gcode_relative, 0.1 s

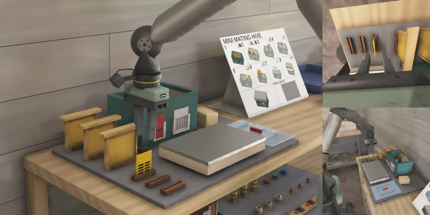R 326 -457 128, 1 0 -100, -1 -100 0, 31. Base. Camera 1129 364 554, -69 -66 -30, -70 72 3

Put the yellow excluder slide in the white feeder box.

G91 G1 X1.3 Y1.8 Z-4.4
